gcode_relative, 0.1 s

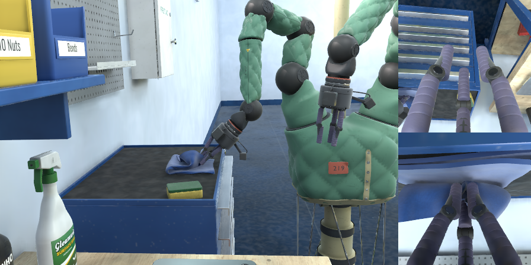R 164 -505 33, 0 -70 -71, 86 36 -35, 8. L 399 -131 151, 0 -13 -99, 85 53 -7, 32. Camera 1480 -367 388, -98 -11 -19, -10 99 -4

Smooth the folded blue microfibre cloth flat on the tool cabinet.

T1 G91 G1 X0.0 Y0.0 Z0.0 A0.0 B0.0 C0.0 S38.4
